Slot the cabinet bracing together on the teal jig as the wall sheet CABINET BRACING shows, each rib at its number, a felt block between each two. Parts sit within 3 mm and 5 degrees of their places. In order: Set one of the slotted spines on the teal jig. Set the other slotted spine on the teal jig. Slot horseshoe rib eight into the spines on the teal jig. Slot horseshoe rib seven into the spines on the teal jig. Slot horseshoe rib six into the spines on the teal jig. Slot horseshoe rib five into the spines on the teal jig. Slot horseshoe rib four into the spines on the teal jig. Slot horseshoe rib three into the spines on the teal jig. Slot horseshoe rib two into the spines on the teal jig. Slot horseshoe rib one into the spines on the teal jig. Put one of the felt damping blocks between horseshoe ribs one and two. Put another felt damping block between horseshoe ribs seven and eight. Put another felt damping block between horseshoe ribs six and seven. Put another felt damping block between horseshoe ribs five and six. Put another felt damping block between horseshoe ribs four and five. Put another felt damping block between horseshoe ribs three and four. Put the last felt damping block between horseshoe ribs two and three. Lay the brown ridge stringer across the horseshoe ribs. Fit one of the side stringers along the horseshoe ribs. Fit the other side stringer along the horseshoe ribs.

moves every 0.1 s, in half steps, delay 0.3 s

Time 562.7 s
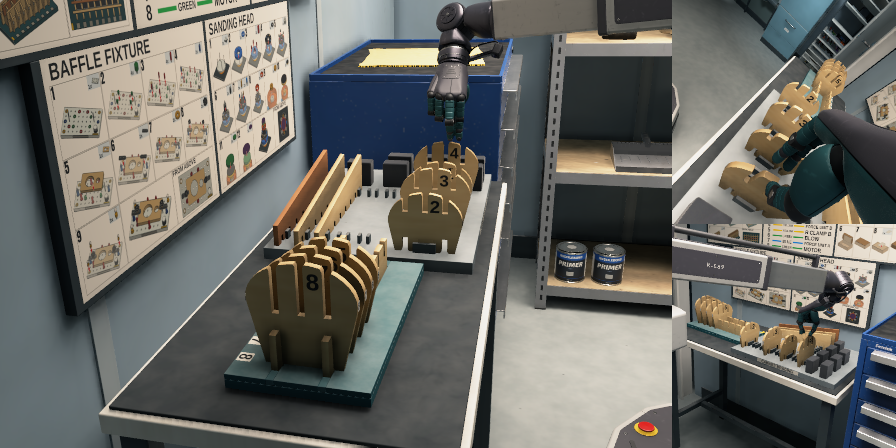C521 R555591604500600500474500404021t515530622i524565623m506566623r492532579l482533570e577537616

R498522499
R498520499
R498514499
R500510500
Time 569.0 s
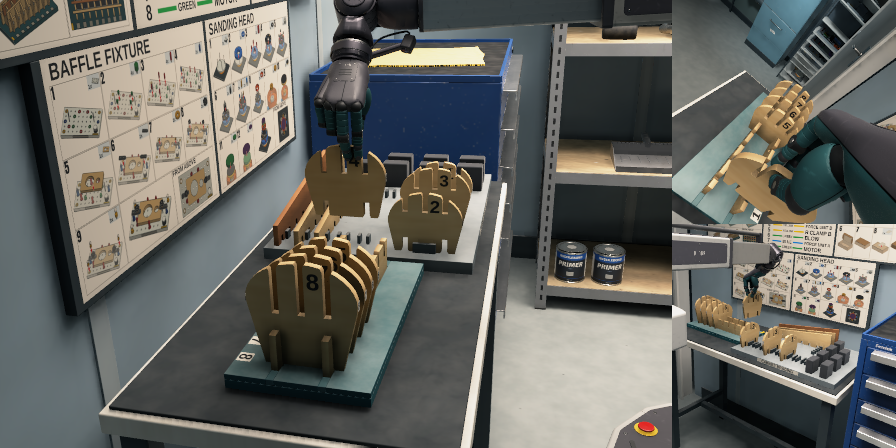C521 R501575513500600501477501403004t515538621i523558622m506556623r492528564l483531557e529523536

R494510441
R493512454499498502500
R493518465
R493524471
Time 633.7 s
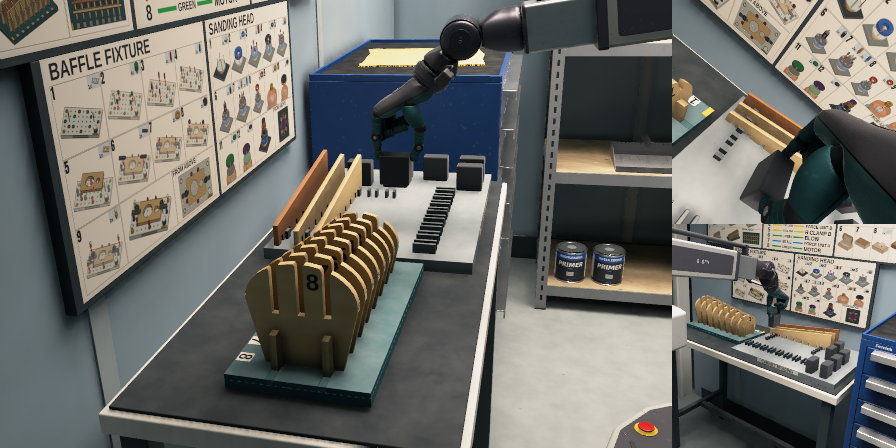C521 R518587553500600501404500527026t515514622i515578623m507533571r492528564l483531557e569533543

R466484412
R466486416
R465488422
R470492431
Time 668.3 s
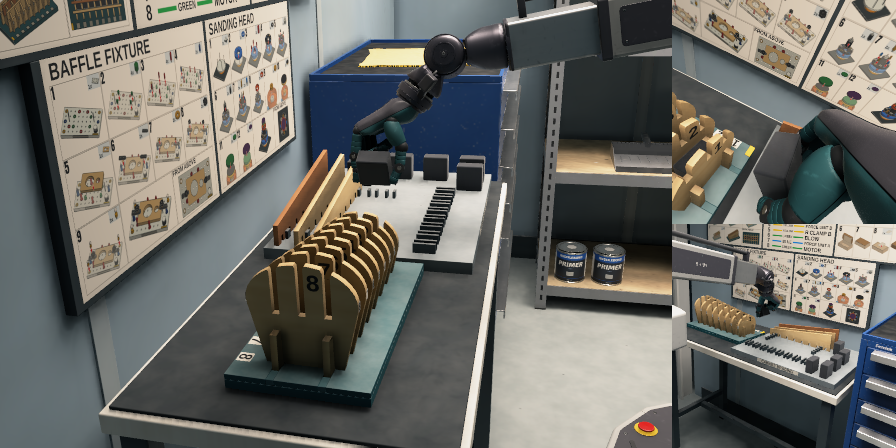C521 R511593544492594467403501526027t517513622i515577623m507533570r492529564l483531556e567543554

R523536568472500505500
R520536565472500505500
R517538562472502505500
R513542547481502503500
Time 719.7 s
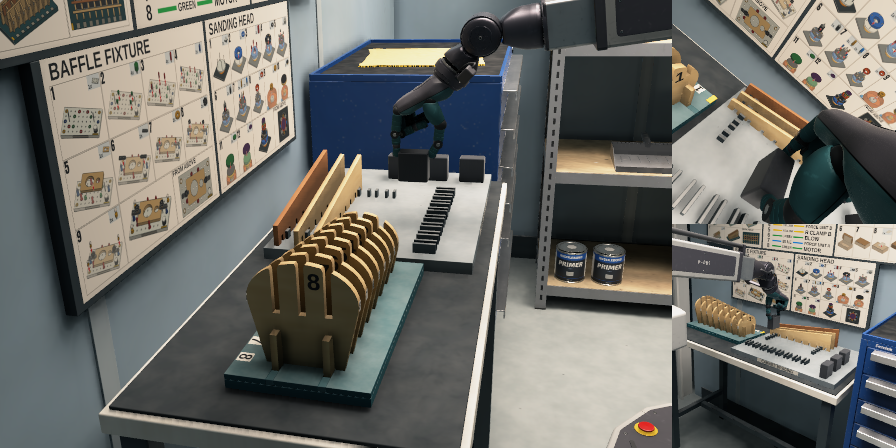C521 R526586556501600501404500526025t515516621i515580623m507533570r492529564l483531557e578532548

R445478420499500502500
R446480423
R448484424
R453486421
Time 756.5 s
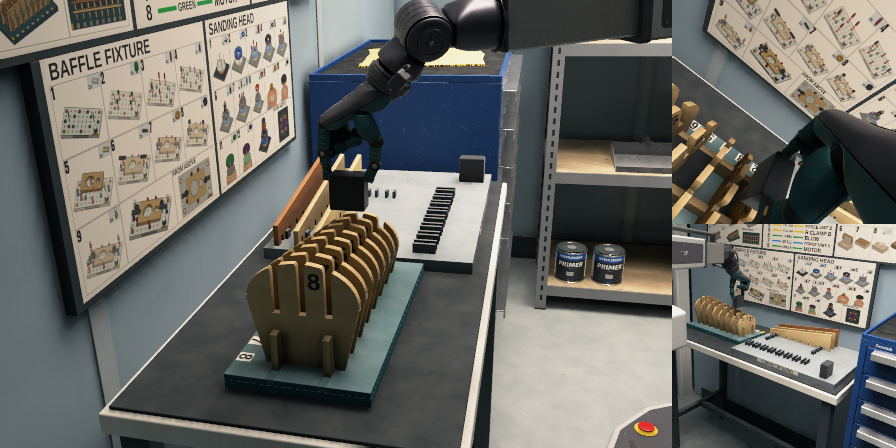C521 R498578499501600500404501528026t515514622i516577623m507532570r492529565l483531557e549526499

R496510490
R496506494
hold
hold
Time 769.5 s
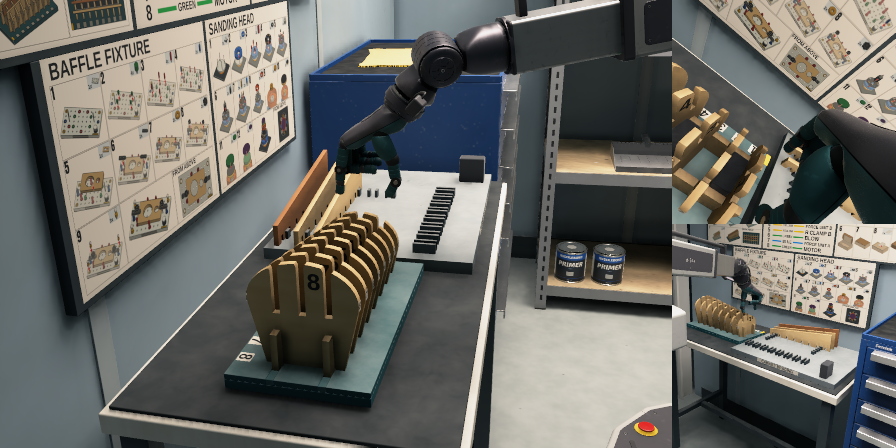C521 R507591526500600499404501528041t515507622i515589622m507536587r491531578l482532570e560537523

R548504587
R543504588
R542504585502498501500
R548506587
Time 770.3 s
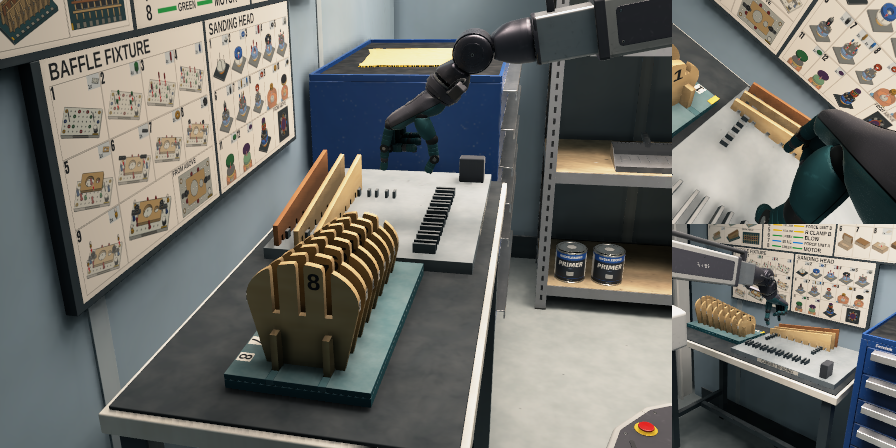C521 R528594564500600499404500527041t515507622i515589622m507536587r491531578l482532570e580539554

R549502584
R551502585
R553502590
R553502590502498501500
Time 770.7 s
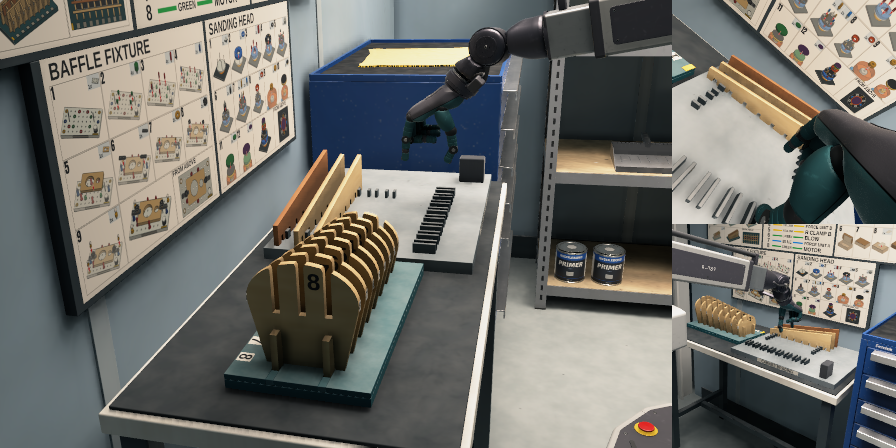C521 R540595583500600499404500527041t515507622i515589622m507536587r491531578l482532570e589540569

R554502588
R552504587501500498500
R547506583
R549506579
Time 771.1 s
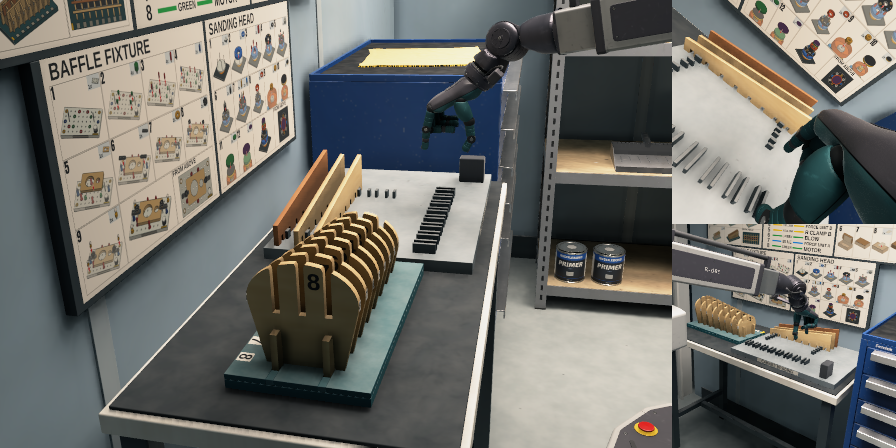C521 R552595603499600500404499526041t515507622i515589622m507536587r491531578l482532570e600540586

R552508578
R543508568
R532510557
R519518538
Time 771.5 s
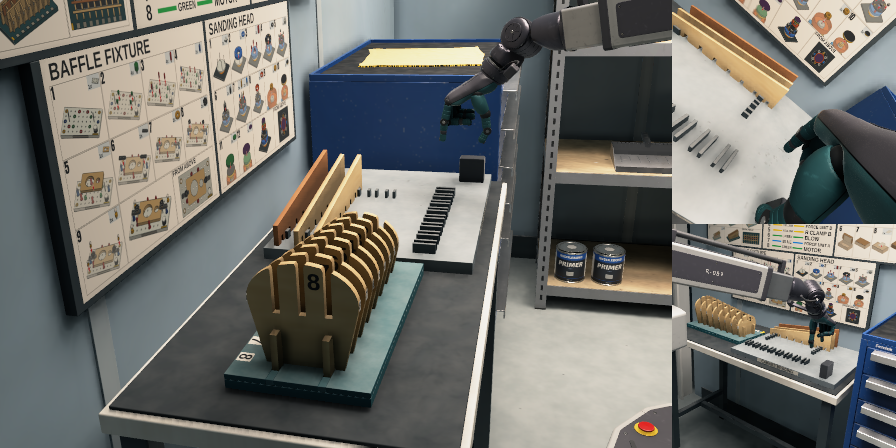C521 R563596621500600499404500526041t515507622i515589622m507536587r491531578l482532570e608541601

R509526521
R501528507
R498526499
R498522499
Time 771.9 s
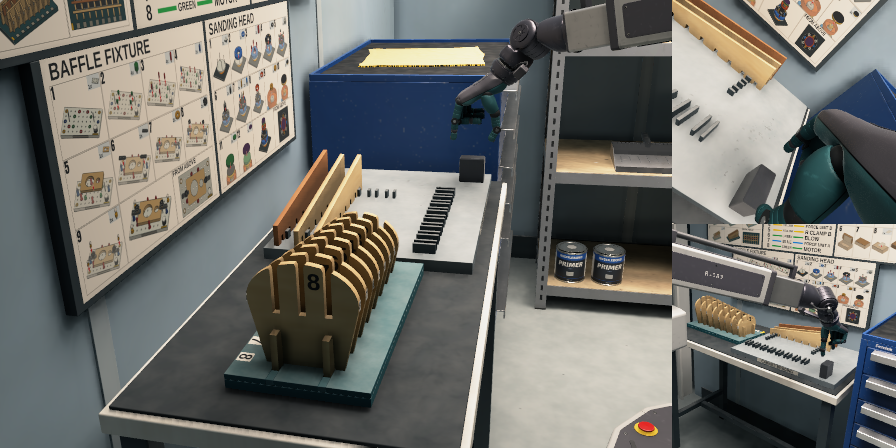C521 R568600630500600499404500526041t515507622i515589622m507536587r491531578l482532570e612544608

R498518499500498500500
hold
hold
hold
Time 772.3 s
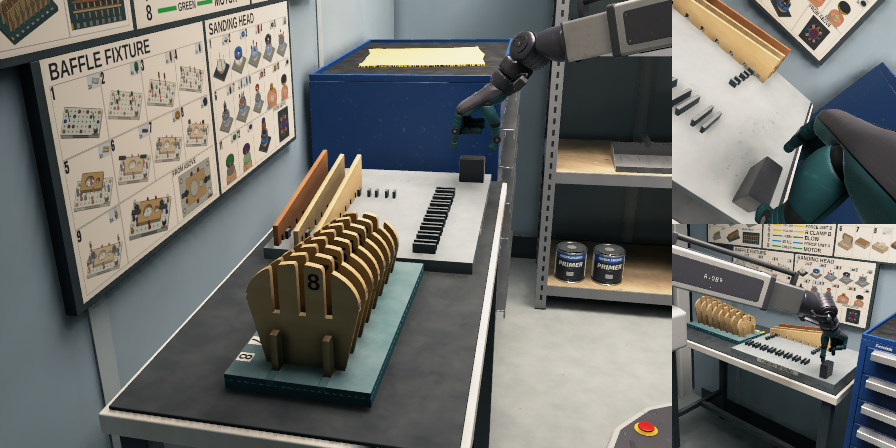C521 R568605630500600500403500526041t515507622i515589622m507536587r491531578l482532570e612548609

hold
hold
R496502498
hold
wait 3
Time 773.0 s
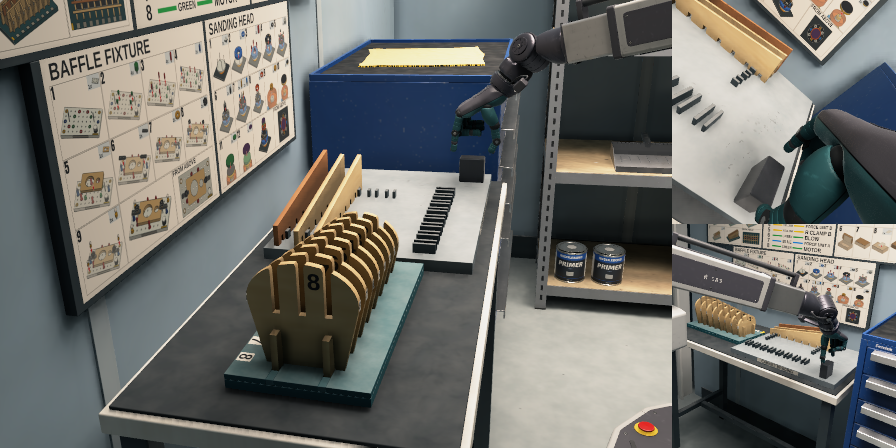C521 R568606630500600500403500526041t515507622i515589622m507536587r491531578l482532570e612549609

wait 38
R500506500
R500514500
R498520499
R498522499
R498518499
R499512502
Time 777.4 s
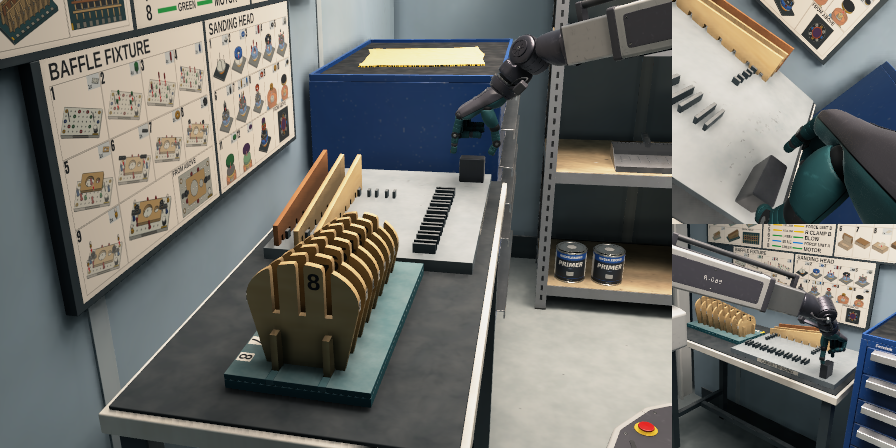C521 R568608630500600500403500526041t515507622i515589622m507536587r491531578l482532570e612551609

R500506500
hold
hold
hold
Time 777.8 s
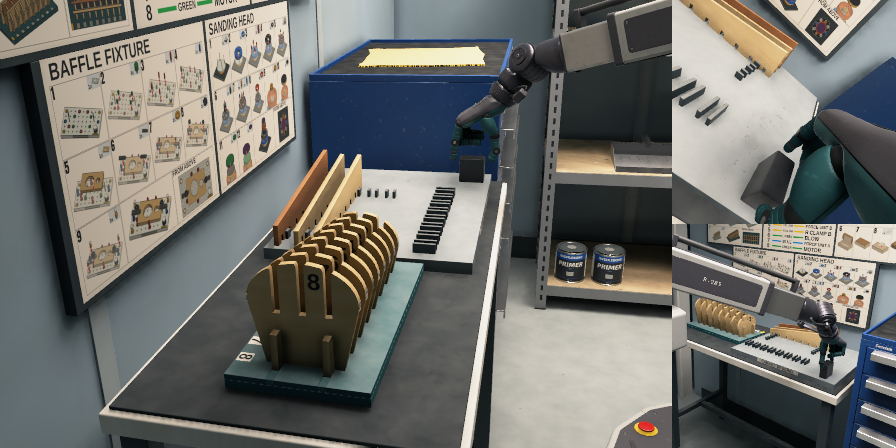C521 R568611630500600500403500526041t515507622i515589622m507536587r491531578l482532570e612553609

hold
Rt500501500i500490501
Rt500504500i500488501
hold
Ri500495500
Ri500497500
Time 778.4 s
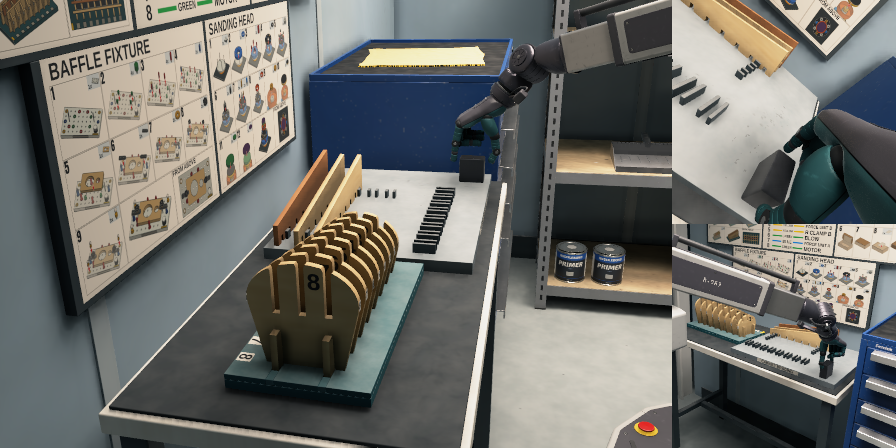C521 R569611630500600500403500526038t515507622i515583623m507536587r491531578l482532570e612553609

Rt500498500i500501500
Rt500505500i500495500m500499498r500499498l501500499
Rt501511499i501488499m500498496r500499496l501499496
Rt501515498i501484498m500498496r500499496l502499496
Rt501515498i502481497m500498496r500499496l502499496
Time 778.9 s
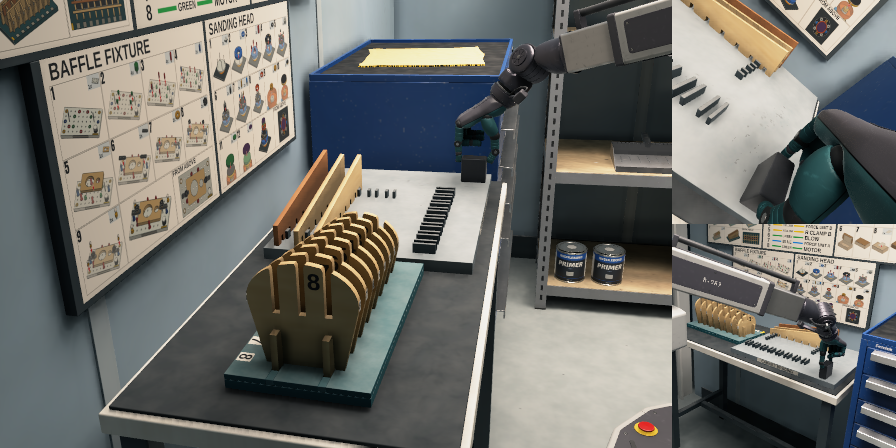C521 R569611630500600500403500526032t515510622i515577623m507536586r491531578l482532570e612553609

Rt501517497i502480497m500498496r500499496l502500496
Ri502481497m500498496r500499496l501499496
Rm500499496r500499496l501499496
R497498501m500499496r500499496l500499496
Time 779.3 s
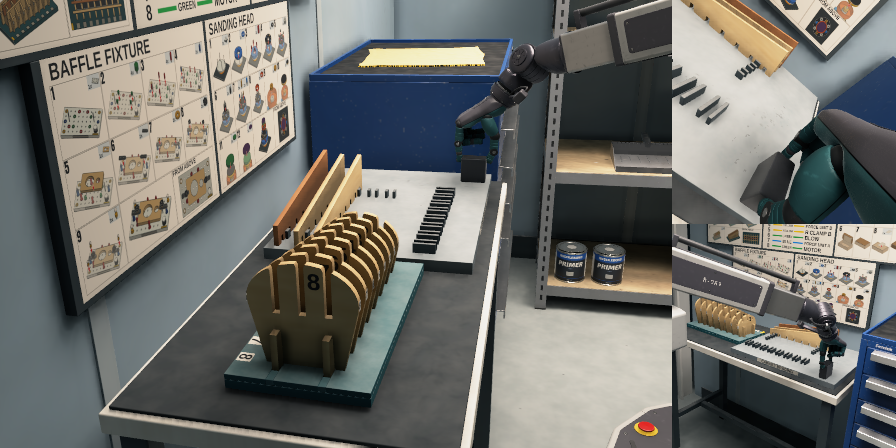C521 R569611630500600500403500526027t515512622i515575623m507534581r492530573l483531564e612553609

R498486499t500516497m500499496r500499496
R499472497m500499496r500499496l500501498
R497458497m500499496r500500496
R490452487
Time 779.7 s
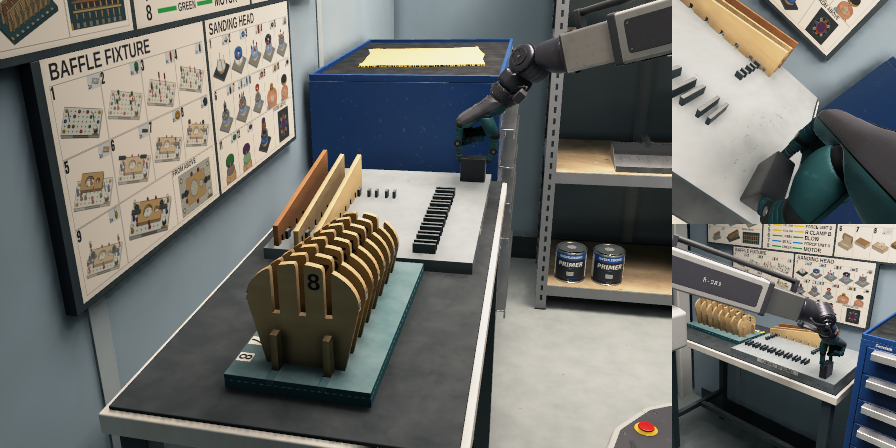C521 R568610630500600500403500526026t515513622i515576623m507532576r492528569l483530559e612552609

R478458465m500500498r500500497l500500499
R464468441
R453478426m500501498r500500497
R447484419
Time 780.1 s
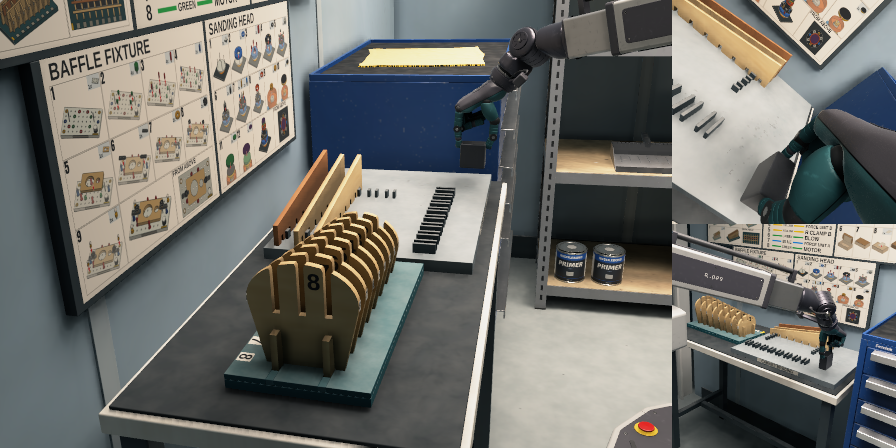C521 R566600626500600500403500526026t515513622i515576623m507531572r492528566l483531557e611544605

R445488414500502500500
R445488414
R445486414
R445484414
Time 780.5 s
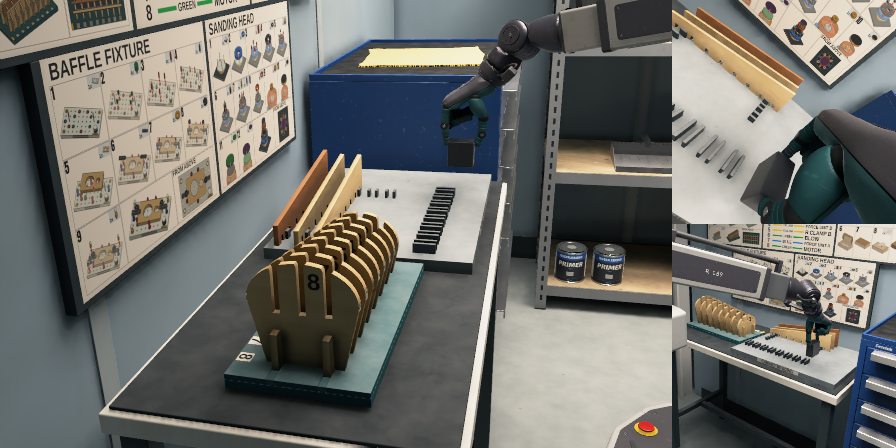C521 R556596608500600500404500526026t515513622i515576623m507532570r492528564l483531556e602541590

R449482415
R453482417
R451484416
R448484417
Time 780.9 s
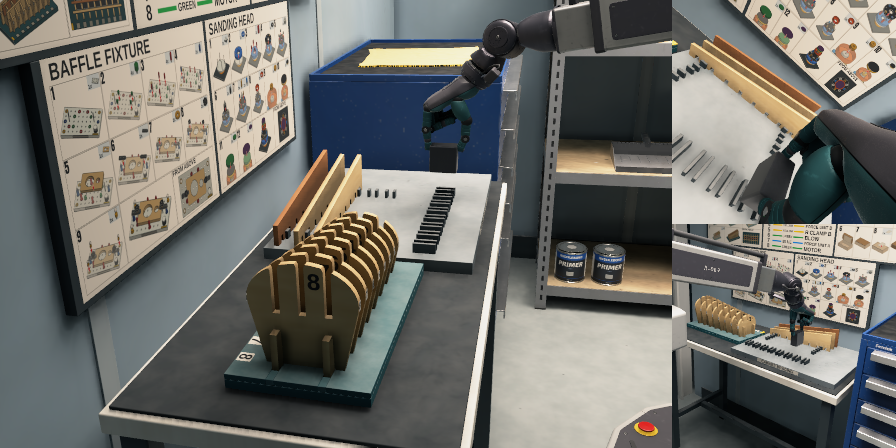C521 R544592589501600501404500527026t515513622i515576623m507532570r492528564l483531556e593538574

R449484415
R451484416
R449484420
R447484419
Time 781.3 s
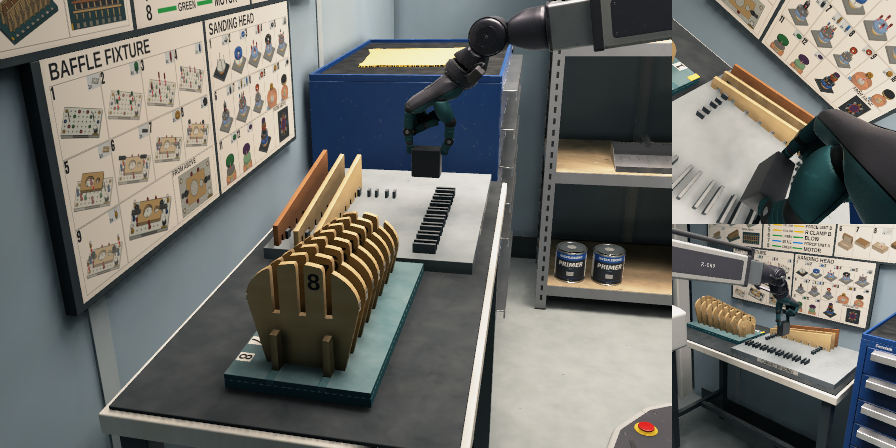C521 R533589570500600501404500527026t515513622i515576623m507532570r492528564l483531556e584535558

R445484418497500501500
R446484417
R449486420
R449486420
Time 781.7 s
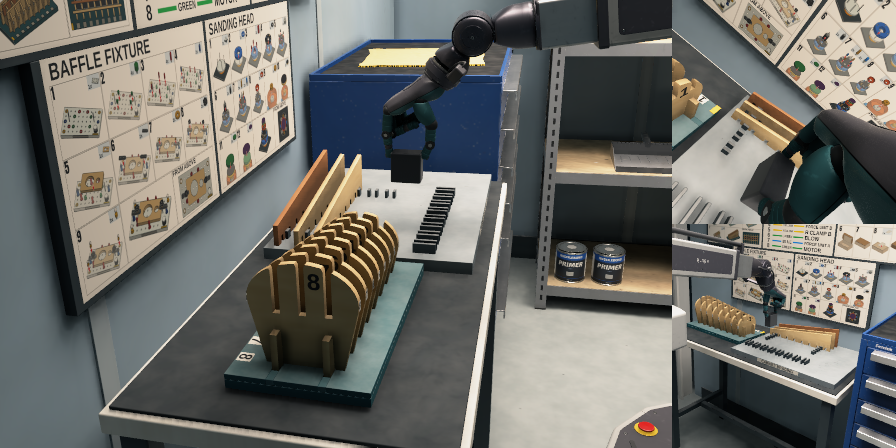C521 R522585551500600500404500527026t515513622i515576623m507532570r492528564l483531556e574532543

R452488419500502500500
R454490420
R457492421
R463492424
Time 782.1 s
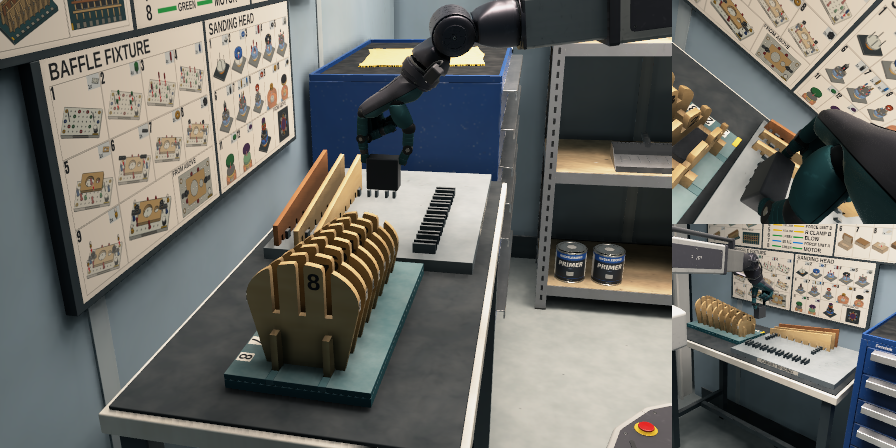C521 R511582533501600500404501528026t515513622i515576623m507532570r492528564l483531556e563529528

R469492428
R477494436
R480496444
R484498456
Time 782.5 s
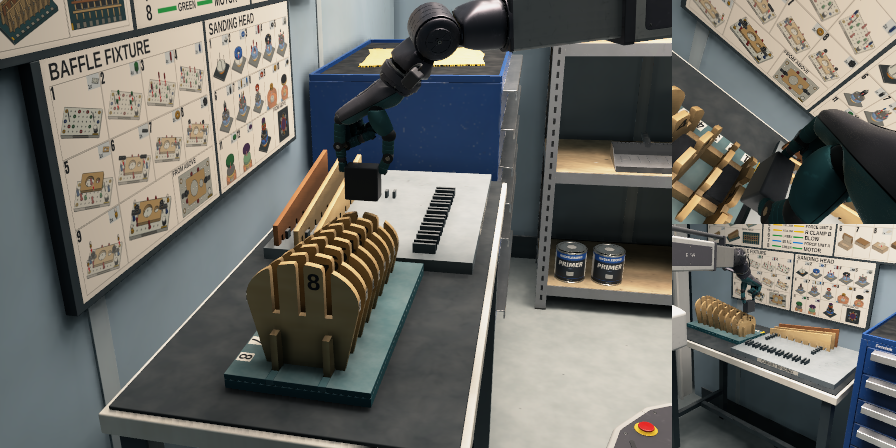C521 R503580515501600500404500528026t515513622i515576623m507532570r492528564l483531556e555528514

R487504469
R490510478
R493512486
R497508492
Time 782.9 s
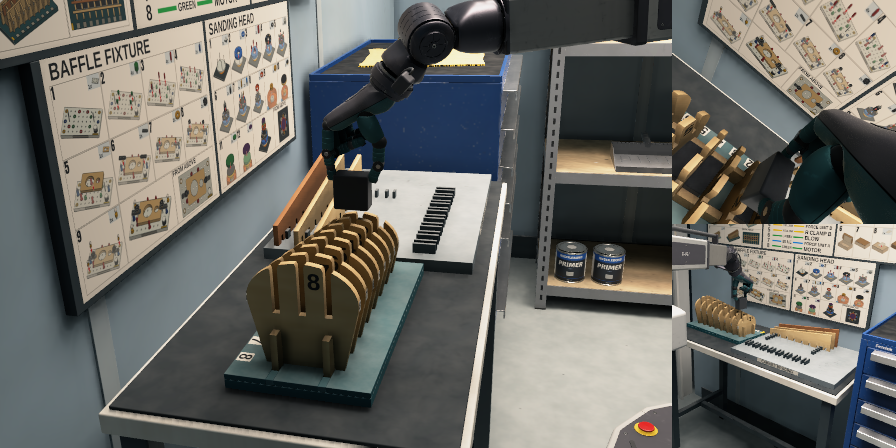C521 R499580505500600500404500528026t515513622i515576623m507532570r492528564l483531556e551528504

R499504497
hold
hold
hold
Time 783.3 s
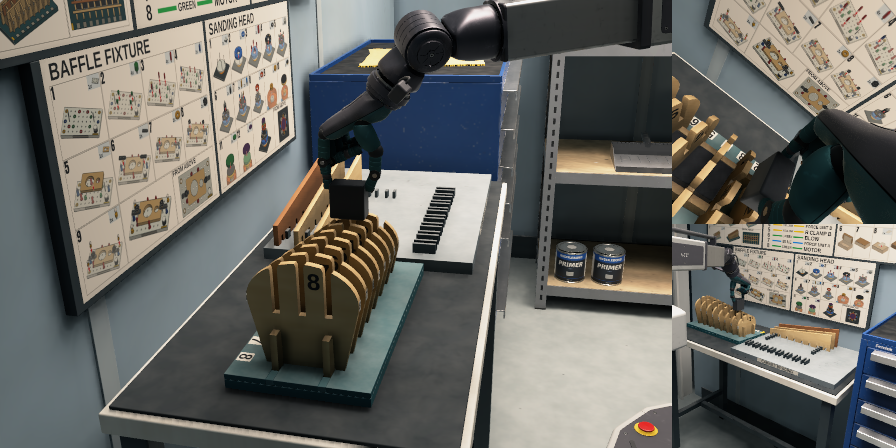C521 R498582502500600500404500528026t515513622i515576623m507532570r492528564l483531556e550530502

hold
hold
R500500504t499516497r500501498
hold
R500498504
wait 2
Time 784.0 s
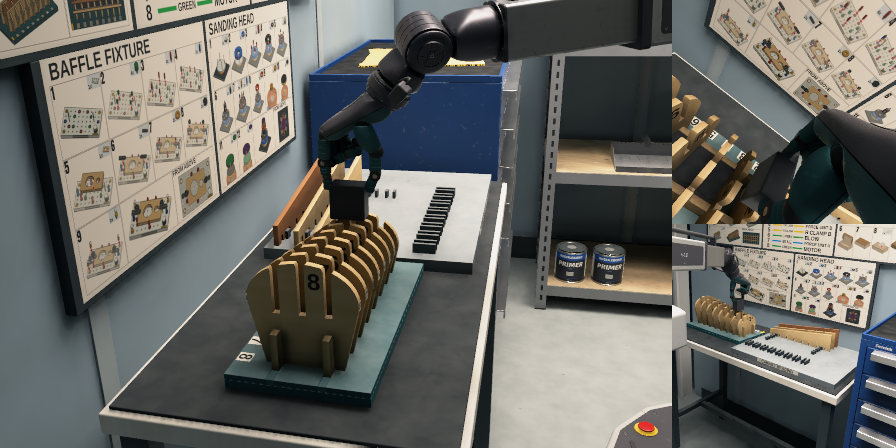C521 R498582502500600500404500528026t514513622i515576623m507532570r492529564l483531556e550530503

R500504500500502500500
R502508496
R500508496500502500500
R498506495
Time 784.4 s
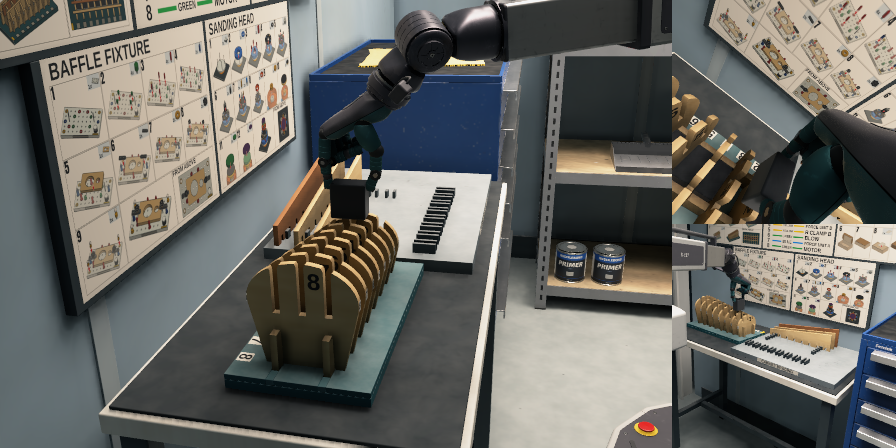C521 R498582502500600500404500528026t513513622i515576623m507532570r492529564l483531556e550530502

R497506497498502499500
R498508499t502516497
R499510502
R498510504
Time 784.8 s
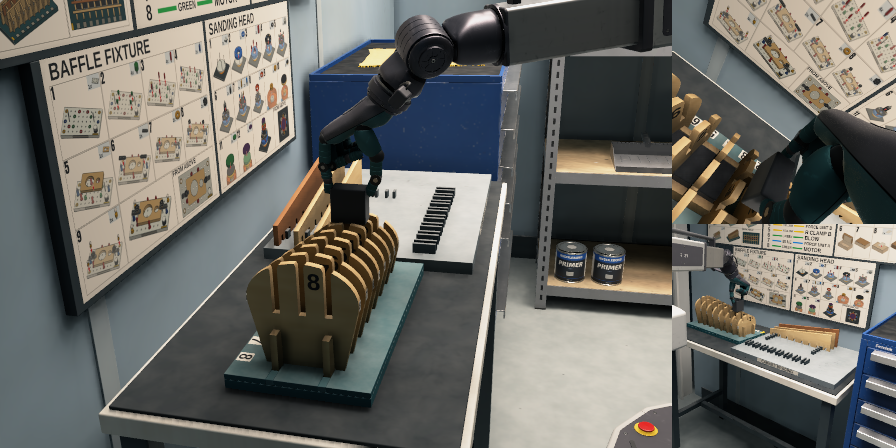C521 R498584501500600500404500529026t513513622i515576623m507532570r492529564l483531556e550531501

R498508504
R500506504
R501504503
hold
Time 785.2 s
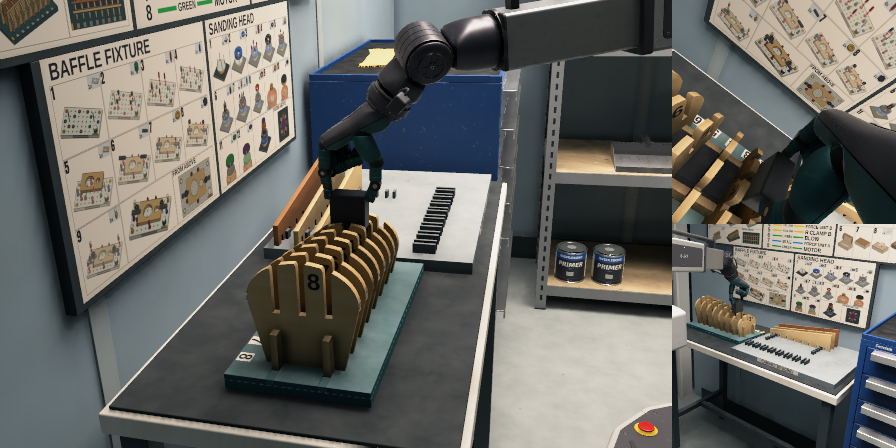C521 R498586501501600499405501530026t514513622i515576623m507532570r492529564l483531556e550533501

hold
hold
R499504502
R499510502
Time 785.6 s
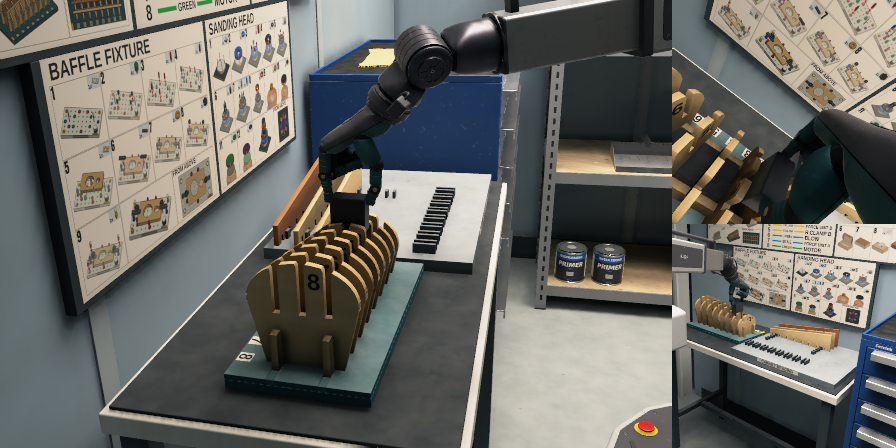C521 R498587501501600499405501530026t514513622i515576623m507532570r492529564l483531556e550534501

R499520502
R498528504
R498532504
R498536504
R500540504
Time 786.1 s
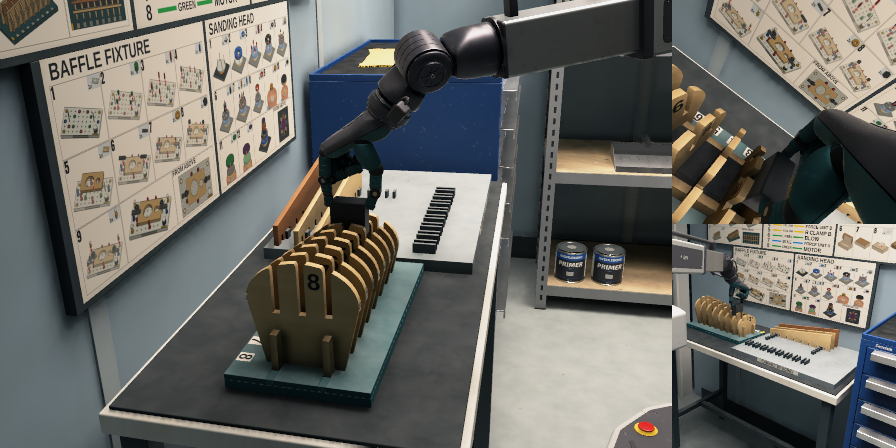C521 R498590501501600499405501530026t514513622i515576623m507532570r492529564l483531556e550537501

R501540503
R500532500
R500528500
R497520501
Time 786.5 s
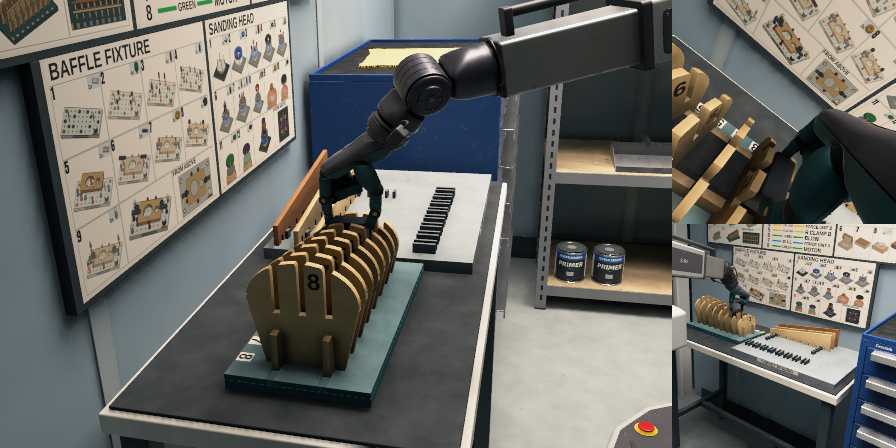C521 R498599501501600500405501530026t514513622i515576623m507532570r492529564l483531556e550544501

R499512502
hold
hold
R499500502
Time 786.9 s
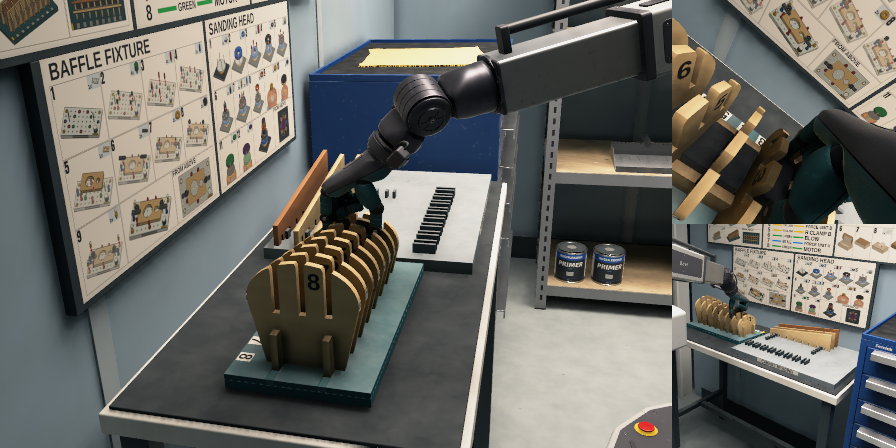C521 R498604501501600499405501530026t514513622i515576623m507532570r492529564l483531556e549549501

hold
Rt501512498i501486499r500500499
Rt500504500i500495500r500500499
Rt500499500i501500500r499500500
Ri501500500r499500500
Rt500499500r500500499
Ri499500500r500500499
Rt500497500i499503500
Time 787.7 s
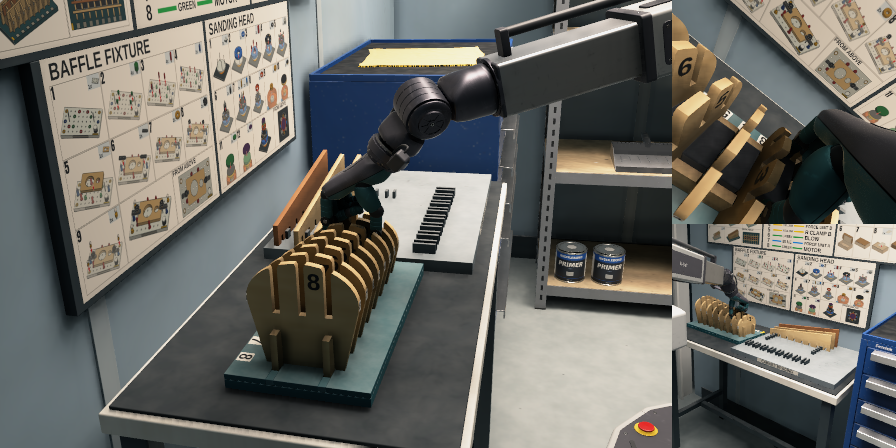C521 R498605501501600499405501530029t514511623i515578623m507532570r492529564l483531556e549549501

Rt501494499i500509499m500501505r500500503l500500504
Rt501494499i500510499m500502510l500500508
Rt500497499i500507499m500502511r499501509l500500506
Rt500501500m499503510r499501506l500501509
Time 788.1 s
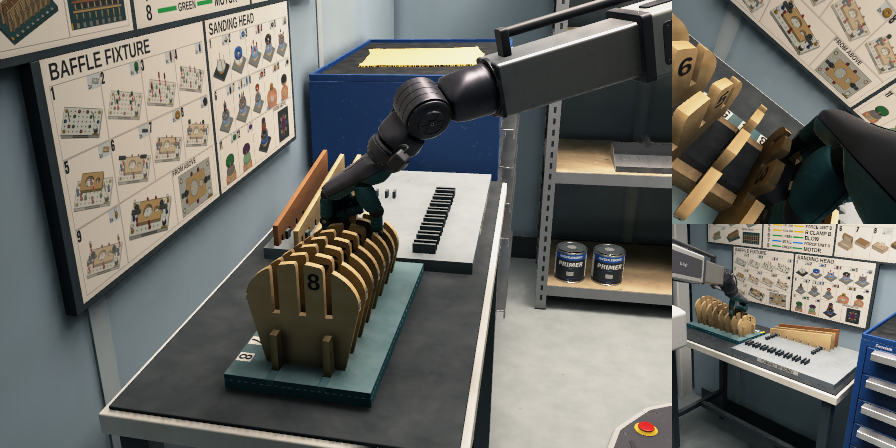C521 R498604501501600499405501530032t514509623i515580623m507532570r492529564l483531556e549549501

Rm499502507
Rr500501503l500501505
Rm500501502r500501503l500502504
Rr500501503l500501502
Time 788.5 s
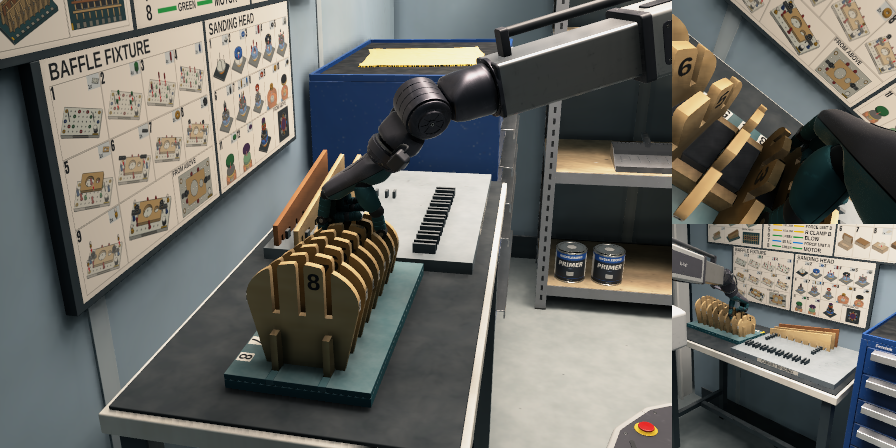C521 R498604501501600499405501530042t515505622i515589622m506535584r491530573l482531565e549549501

Rl500501502
hold
hold
hold
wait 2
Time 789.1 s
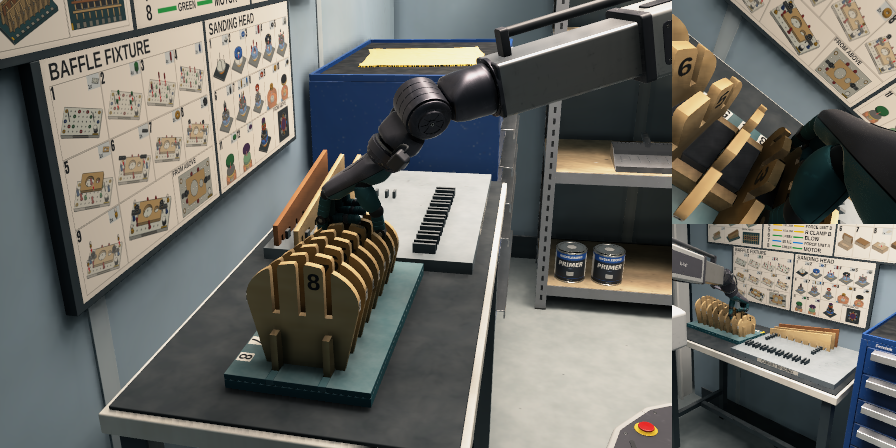C521 R498604501501600499405501530042t515506622i515589622m506536587r491531578l481532570e549549501

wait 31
R499496502
R499482502e503482499
R499470502e500470500
R499468502e502470501
R499478502
hold
hold
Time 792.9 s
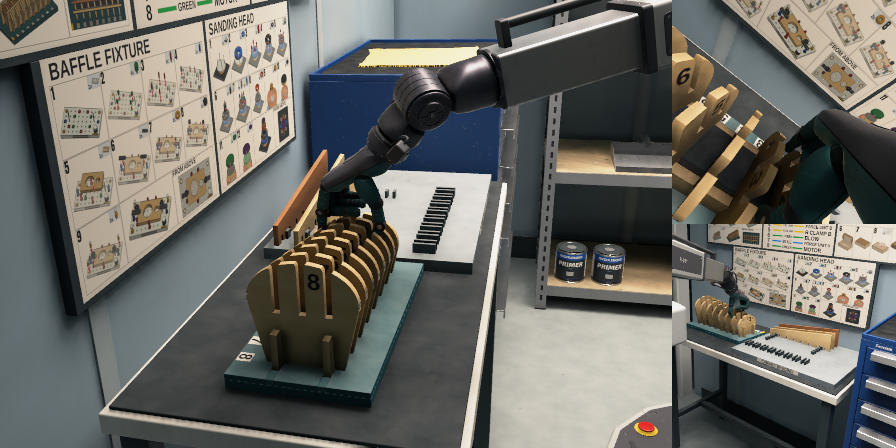C521 R498600501501600499405501530042t515506622i515589622m506536587r491531578l481532570e549543501

hold
hold
R500492504
R500482504
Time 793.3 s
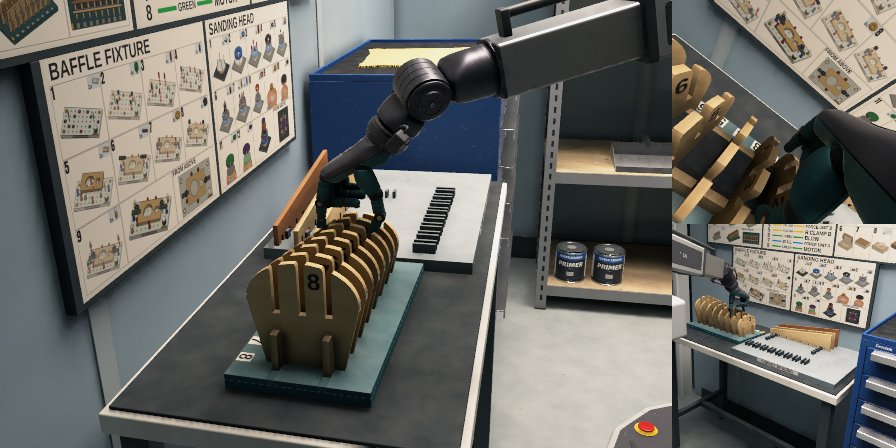C521 R498598501501600499405501530042t515506622i515589622m506536587r491531578l481532570e549542501

R499470502
R497462501
R499464502
R501470503
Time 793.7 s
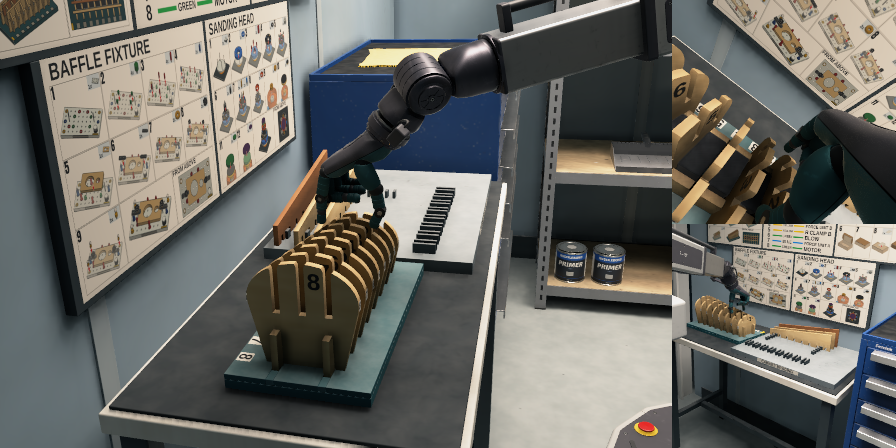C521 R498594501501600500405501530042t515506622i515589622m506536587r491531578l481532570e550539501

R500478504
R498488504
R499496502
hold
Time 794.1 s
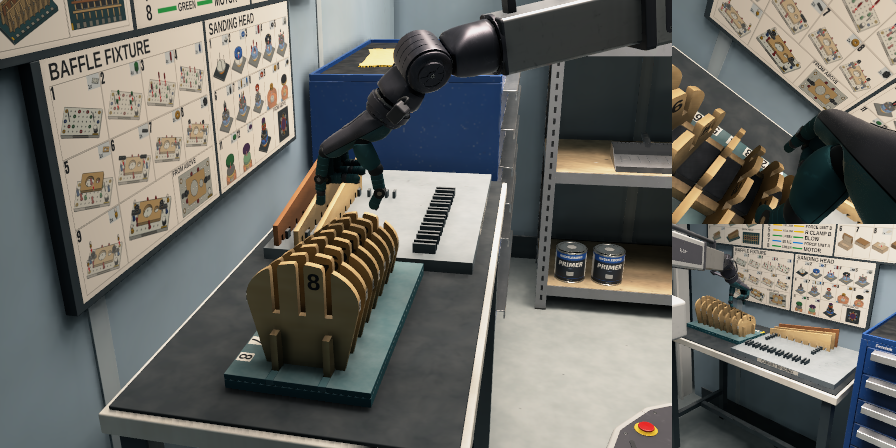C521 R498587501500600499405501530042t515506622i515589622m506536587r491531578l481532570e550533501

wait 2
Rt500499500i501502500m500502504
Rt500494501i504507499m499514520
Rt500488501i506511498m499533533
Rt500486500i506512497m500551529
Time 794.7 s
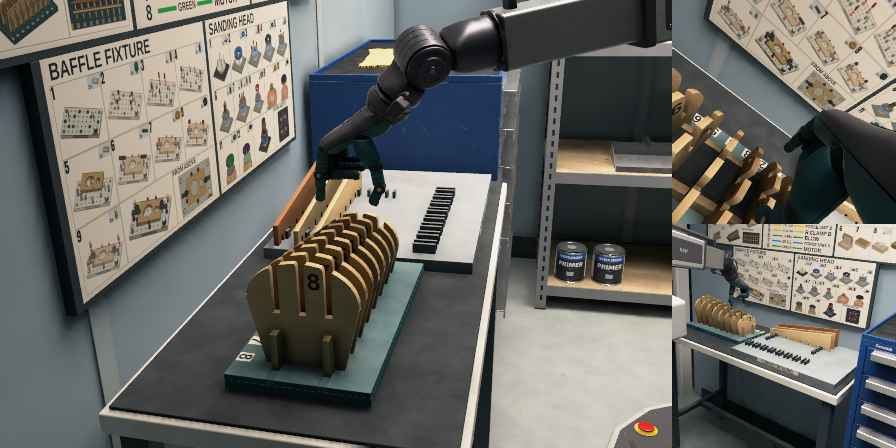C521 R498587501501600499405501530042t515506622i515590622m506537588r491531578l481532570e550533501

Ri504508498m501553515
Ri503504499
Rm501517500
Ri501500500
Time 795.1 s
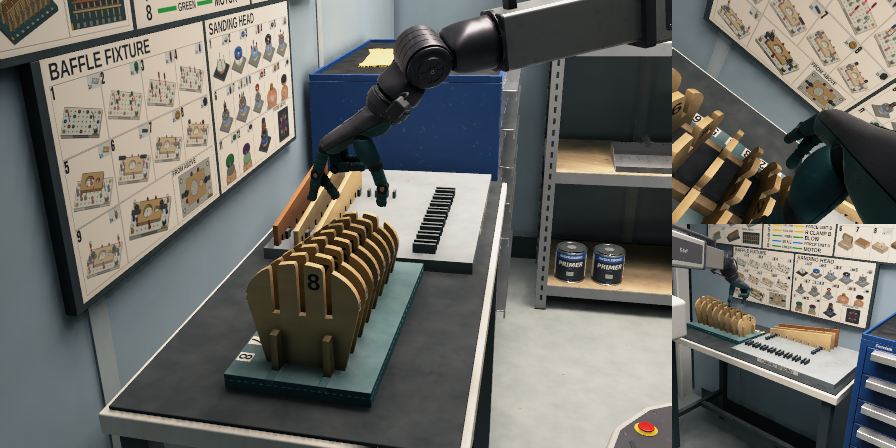C521 R498587501501600499405501530089t515492622i522603619m505588623r491531578l481532570e550533501

R500500504t500501500i500498501m500500499
R503500512t500504501m500499500
R508500523500498500500t500510502i500496502m500496501r500499497l501500498
R512502538t500502500i500498501m500498500r500500501l501500501
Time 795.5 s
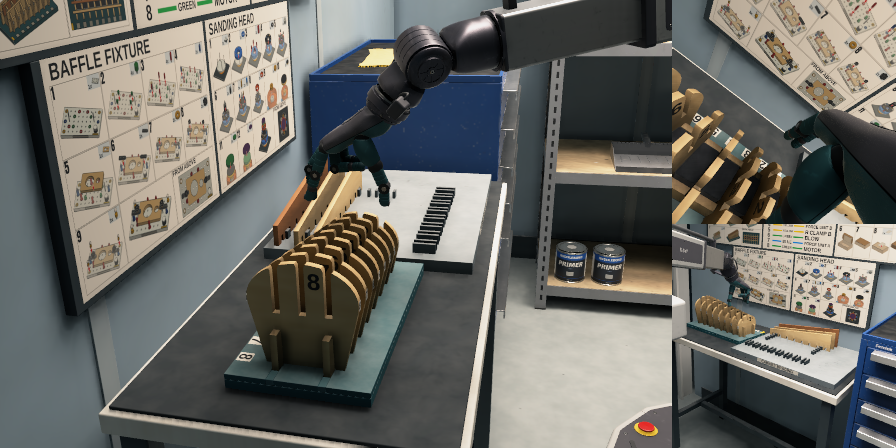C521 R498587501501600499405501530093t515490622i524603619m506604623r491531578l481532570e550533501

R516502550500498500500t500502499i500496501m500495499r500500501
R519502558500496500500t500503498i500494501m500493499
R519502558t500508499i500492502m500491500
R516502550500498500500t500510500i500493502m500490500
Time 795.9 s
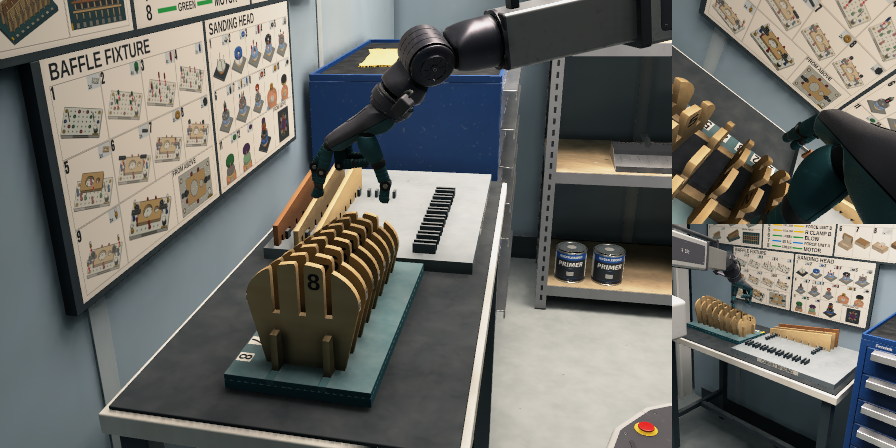C521 R501587509500600500404501529089t515496623i524599620m506600623r492531578l482532570e553533508

R513500540t500510500i500492501m500495500
R509500530502498501500t500503500i500493501m500495500
R505502519t500501500m500496500
Rt500501500i500498500
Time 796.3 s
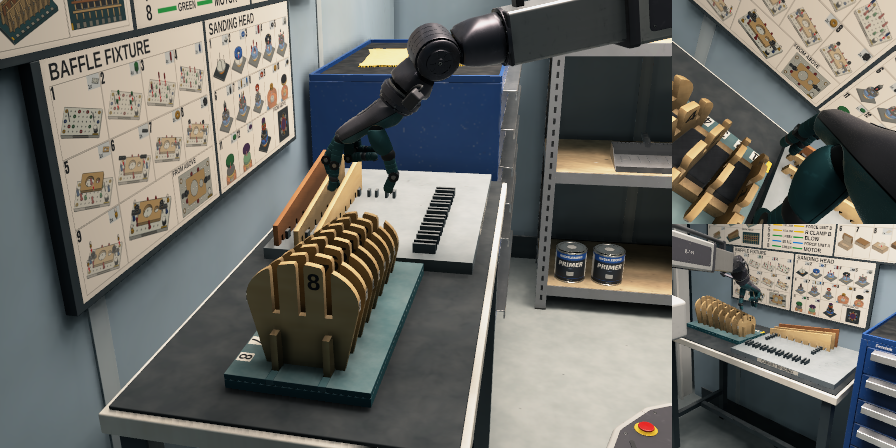C521 R505588520500600500404500527068t515506622i524590623m506589623r492531579l482532571e557533518

Rt500502500
R499498502m500498500r500500499
Rt500509499i500496500m500494499r500500497l501500498
R500500504t500502500i500499500m500498500r500500499l500501500
